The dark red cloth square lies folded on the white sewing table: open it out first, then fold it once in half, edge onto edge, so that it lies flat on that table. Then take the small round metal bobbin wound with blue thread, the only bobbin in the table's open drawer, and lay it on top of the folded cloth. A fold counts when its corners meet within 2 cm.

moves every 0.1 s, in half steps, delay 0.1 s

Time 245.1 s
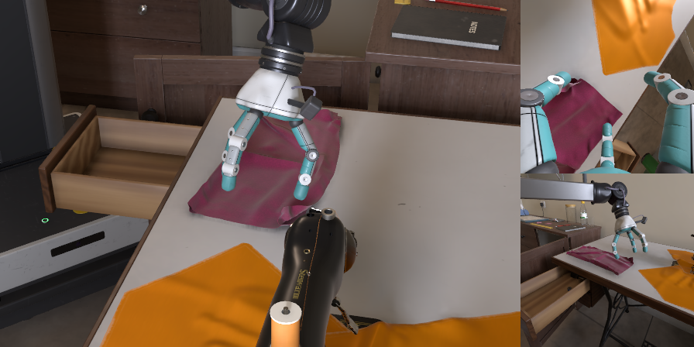C533 R496658485476588458403476506116t500434646i557533647m443533647e496604530

R500548500e499544498
R500542500e500542500
R500530500e500530500
hold
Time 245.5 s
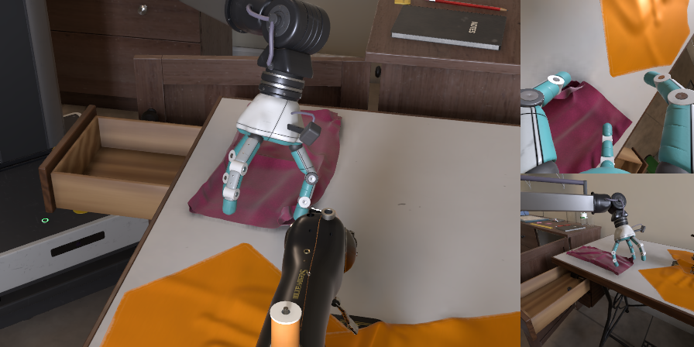C533 R496667485476588458403476506116t500434646i557533647m443533647e496612530

hold
hold
hold
R497500503
R494500507
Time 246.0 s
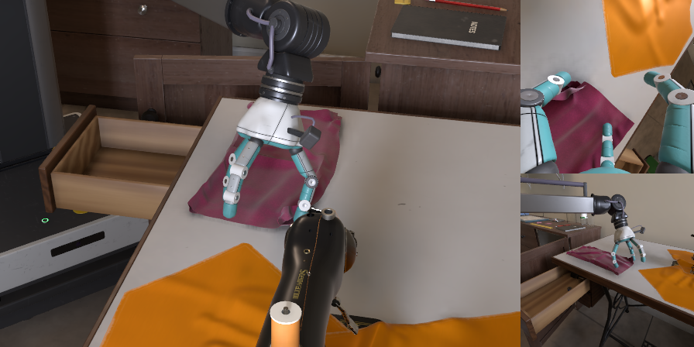C533 R496667485476588458403476506116t500434646i557533647m443533647e496613531

R492500507
R492500506
R493500505
R494500507
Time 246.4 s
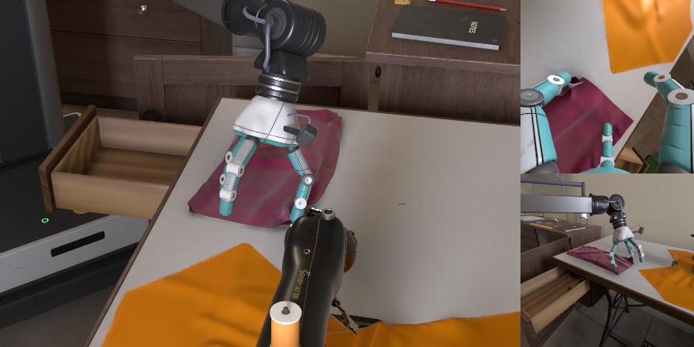C533 R495667487476588458403476506116t500434646i557533647m443533647e494613532

hold
hold
hold
hold
hold
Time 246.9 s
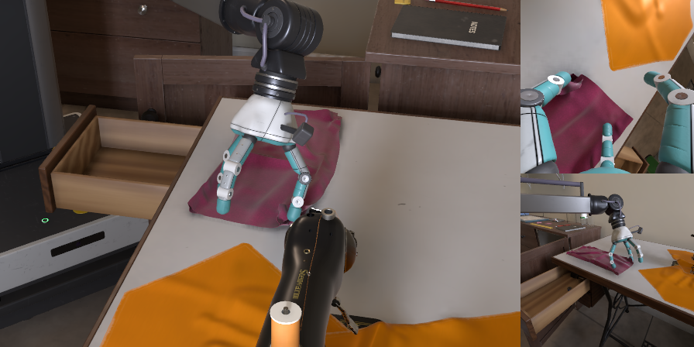C533 R494667488476588458403476506116t500434646i557533647m443533647e494613533

R500502500
hold
R500504500
R500506500
R500508500
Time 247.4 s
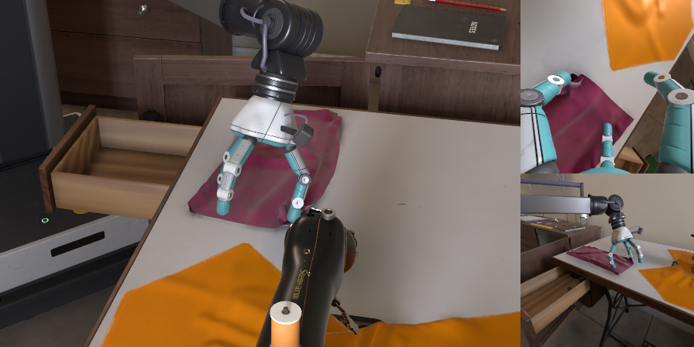C533 R494668488476588458403476506116t500434646i557533647m443533647e494614533

R500500500
hold
Rm498499500
hold
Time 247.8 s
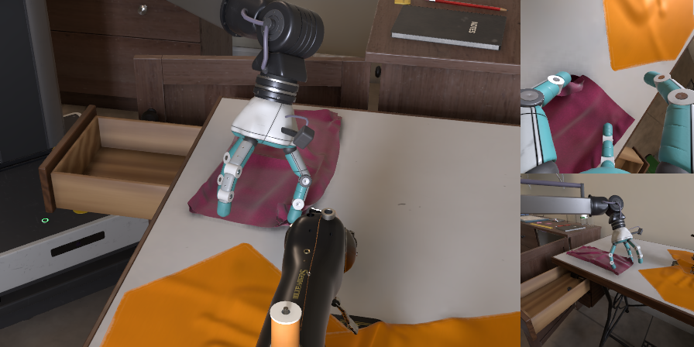C533 R494668488476588459403476506116t500434646i557533647m443533647e494614532

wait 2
R503500497t500496500i503502500m495501500
R504498494498500501500t500493500i506503500m491503500
R505498491t500492500i507504500m489505499
R505498491496500502500m489504499
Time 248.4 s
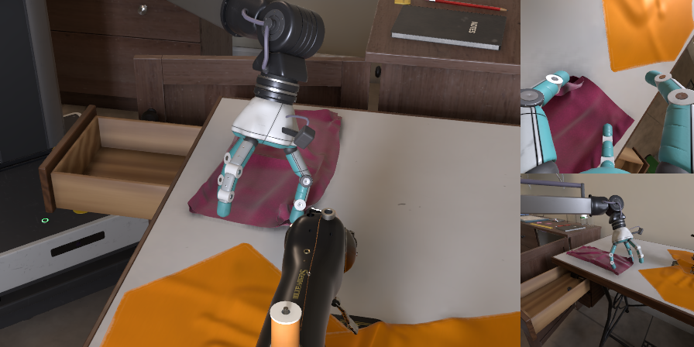C533 R495668487475587458403475506125t500429646i562535647m440535647e495614532

Rm490503498
R502498499497500499500
R500500500
hold
